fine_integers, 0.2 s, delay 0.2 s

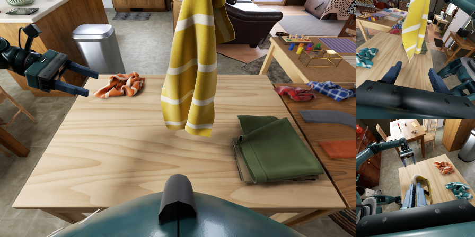R 514 -63 1378, 7 76 -65, 100 -9 0, 6. L 496 246 1135, 0 -91 -42, -100 0 0, 70. Base. Head 0 48. Camera 108 1 1419, 67 0 -74, 0 -100 0
51421,-6326,137764,-17941,-16399,-8301,580,49604,24627,113534,15175,-15239,9699,7009,0,0,0,8,8372

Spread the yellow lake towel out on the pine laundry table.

51418,-6393,137779,-17925,-16398,-8305,708,49604,24579,113553,15178,-15243,9697,7009,-2080,5075,-22,19,8365
